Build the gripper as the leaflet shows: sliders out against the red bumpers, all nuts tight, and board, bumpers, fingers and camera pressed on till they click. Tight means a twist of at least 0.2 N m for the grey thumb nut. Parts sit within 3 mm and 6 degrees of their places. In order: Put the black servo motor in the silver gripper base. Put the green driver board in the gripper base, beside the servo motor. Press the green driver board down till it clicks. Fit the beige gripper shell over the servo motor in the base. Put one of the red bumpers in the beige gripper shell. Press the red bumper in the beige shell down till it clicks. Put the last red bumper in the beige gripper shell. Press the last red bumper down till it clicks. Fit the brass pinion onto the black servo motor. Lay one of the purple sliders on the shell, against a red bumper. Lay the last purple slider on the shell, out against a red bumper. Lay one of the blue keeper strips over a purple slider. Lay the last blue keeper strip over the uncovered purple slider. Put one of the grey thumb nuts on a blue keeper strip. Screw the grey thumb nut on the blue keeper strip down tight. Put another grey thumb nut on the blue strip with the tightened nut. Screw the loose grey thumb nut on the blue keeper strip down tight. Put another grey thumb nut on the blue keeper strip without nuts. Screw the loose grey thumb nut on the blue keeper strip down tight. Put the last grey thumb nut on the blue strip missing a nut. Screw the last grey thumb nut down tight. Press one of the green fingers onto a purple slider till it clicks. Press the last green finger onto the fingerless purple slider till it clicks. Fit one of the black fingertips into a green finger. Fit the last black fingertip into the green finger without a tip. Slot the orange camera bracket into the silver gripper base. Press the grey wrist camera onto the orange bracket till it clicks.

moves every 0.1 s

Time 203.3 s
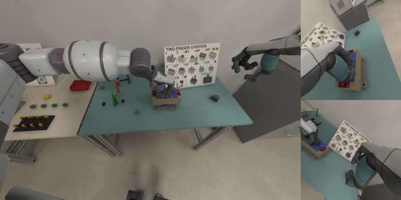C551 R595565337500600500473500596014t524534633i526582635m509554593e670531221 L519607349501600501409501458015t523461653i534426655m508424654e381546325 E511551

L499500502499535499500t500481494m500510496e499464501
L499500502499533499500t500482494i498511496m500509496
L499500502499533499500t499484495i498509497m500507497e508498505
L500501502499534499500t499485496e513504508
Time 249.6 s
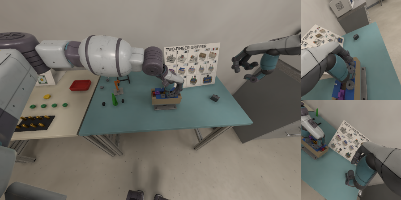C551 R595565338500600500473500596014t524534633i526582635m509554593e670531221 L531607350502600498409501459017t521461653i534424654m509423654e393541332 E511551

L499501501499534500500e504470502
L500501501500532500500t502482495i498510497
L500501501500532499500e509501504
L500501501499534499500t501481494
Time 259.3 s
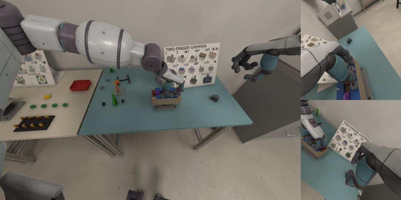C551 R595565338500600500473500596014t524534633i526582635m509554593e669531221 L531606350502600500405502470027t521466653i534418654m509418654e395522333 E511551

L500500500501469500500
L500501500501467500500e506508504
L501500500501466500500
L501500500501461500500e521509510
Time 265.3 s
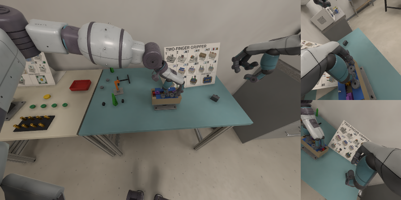C551 R595565337500600500473500596014t524534633i526582635m509554593e669531221 L531607350501600499402501482026t522465653i534419655m509419655e395525333 E511551

L501500499501470499500e491527498
L500499500501466499500e494543499
L500499501501462500500e502555501
L500501500501458500500e514557504
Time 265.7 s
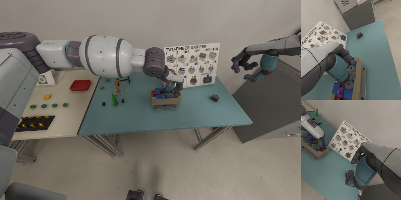C551 R595565338500600500473500596014t524534633i526582635m509554593e670531221 L531607350501600499421500438026t522465653i534419655m509419655e394541333 E511551

L502500501502454500500
L502500500503451500500
L502500500503464500500
L502500500502483501500
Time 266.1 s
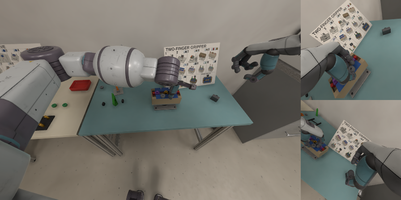C551 R595565338500600500473500596014t524534633i526582635m509554593e669531221 L531607350502600501465501406026t522465653i534419655m509419655e404553337 E511551

hold
hold
hold
Lt500498500i500503500m500503500
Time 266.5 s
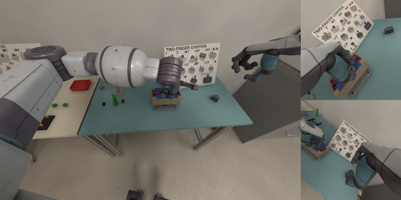C551 R595565338500600500473500596014t524534633i526582635m509554593e670531221 L531607350501600501466501406026t522465653i534419655m509419655e407553337 E511551

L500500500500501500500t500496500i500505500m500505500
Lm500506500
L499500500500505500500t500501500i500505500m500505500
L500500500500521500500t501492498i499503499m500504498e480493494
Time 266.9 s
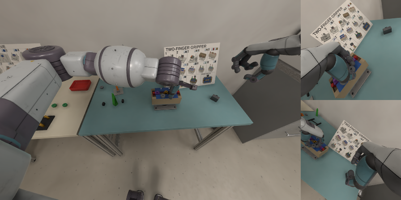C551 R595565338500600500473500596014t524534633i526582635m509554593e669531221 L531607350500600501461501408021t522464653i534423655m509423655e406553337 E511551

L500501500500539500500t501482495i498507497m499508496
L499500500500545499500t502475492i498510496m499510495e464488486
L498500500499543499500e472481489
L499500500499540499500t501476492i498512496m500511495
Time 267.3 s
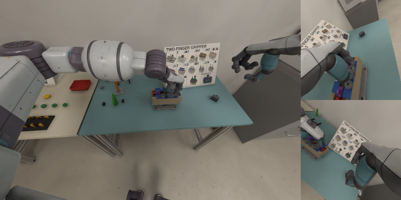C551 R595565338500600501473500596014t524534633i526582635m509554593e670531221 L531607350501600501416501446016t523460652i534423654m509424654e395547333 E511551

L500500500499537499500e491473497
L500500500498535499500t501478492e497467500
L500500501499533500500t501478493
L500500501499533500500e508496504
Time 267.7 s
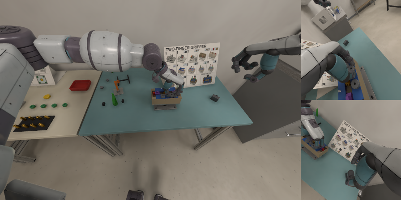C551 R595565338500600500473500596014t524534633i526582635m509554593e669531221 L531607350502600501400502491016t522461652i533424654m509424654e393537333 E511551

L500500500499533499500t500479493i499511497m499511496
L500500500498534499500
L500500500499535500500
L501501500500540501500t501481494i498510497m500510496e530517511
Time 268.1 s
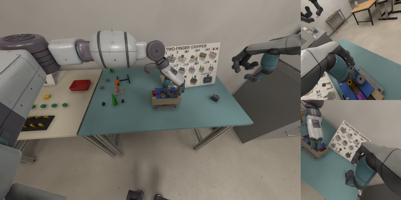C551 R595565337500600500473500596014t524534633i526582635m509554593e670531221 L531607350503600499407503538016t522461652i534424654m509424654e398543335 E511551

L501501500500546501500i498509497
L501501500499552501500t501482495e550510516
L501501501499556501500m499509496
L501501501500558502500e563500515
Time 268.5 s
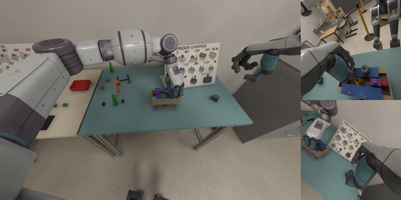C551 R595565337500600500473500596014t524534633i526582635m509554593e669531221 L531607350503600497457504590017t522461653i534424654m509424654e416548341 E511551

L501501500501559502500t501482494i498508497
L501501500501549502500e553493508
L501501500501528503500
hold
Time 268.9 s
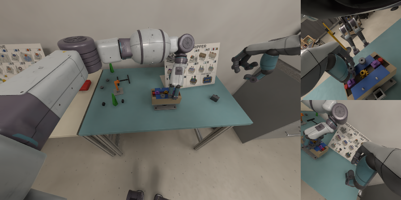C551 R595565338500600500473500596014t524534633i526582635m509554593e669531221 L532608350501600497510503599016t522461653i533424654m508425654e434547344 E511551

L499501500501501502500t499480494i499510497
hold
Lt500483495i499508498m500507497
Lt501494498i499503499m500503499
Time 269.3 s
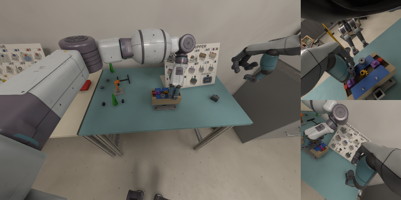C551 R595565338500600500473500596014t524534633i526582635m509554593e669531221 L532608350500600497510503599017t521461653i534424654m508424654e436547344 E511551

L499501500500499500500t501500500i499499500m500501500
Lt501501500m500499500
L500501500500496500500i500499500
L500500500501479500500t501500500i500498500m500499500
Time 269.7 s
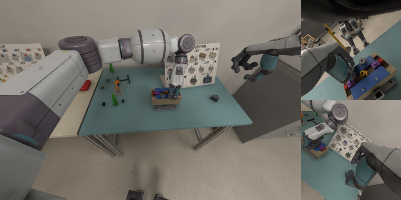C551 R595565338500600500473500596014t524534633i526582635m509554593e669531221 L532608350500600497506503600020t522463653i533422654m508423654e435547344 E511551

L499500500501458500500t501502500i500497500m500498500e458502495
L497499500500445500500
L497497500500442499500e438497487
L498497499500443498500i500499500m500498500
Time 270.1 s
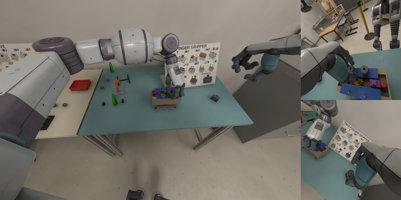C551 R595565337500600501473500596014t524534633i526582635m509554593e670531221 L531607350500600499437501578025t523465653i533420654m508421654e417547341 E511551

L500497500500446498500t499500500m500498500e444488483
L500499499500451497500
L500498500501458497500e465480487
L500500499500463498500m501499500
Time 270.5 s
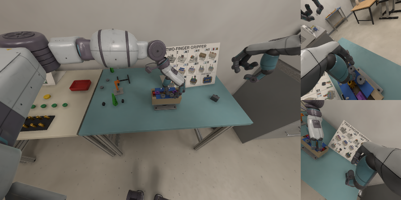C551 R595565337500600500473500596014t524534633i526582635m509554593e670531221 L531607351501600499403501524026t522465653i533419654m508419654e399541335 E511551

L500499499501465498500i500499500
L500499499501467499500
L500499499501468499500e489496495
L500500499501468499500e492518496
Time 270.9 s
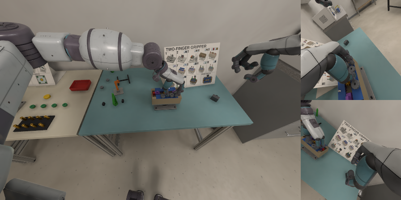C551 R595565337500600500473500596014t524534633i526582635m509554593e669531221 L531606350501600499402501478027t522465653i533418654m509418654e393535333 E511551

L500501499501466499500t500501500e496538497
L501500500501462499500e503552498
L501499500501458499500e513561499
L501500500501454500500e526551504
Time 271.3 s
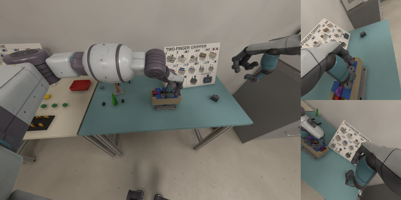C551 R595565337500600500473500596014t524534633i526582635m509554593e670531221 L531607350502600499427501431027t522466653i533418654m509418654e394554332 E511551

L501501500502450501500
L502500500502458501500
L502499500502477501500
hold
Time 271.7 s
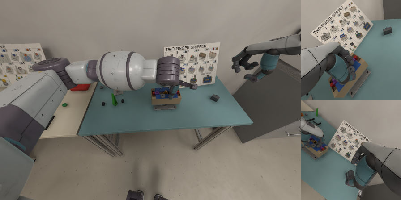C551 R595565337500600500473500596014t524534633i526582635m509554593e669531221 L531607350502600500466501406028t522466653i533418654m509418654e405563335 E511551

L499499500501499501500
hold
L500500500
hold
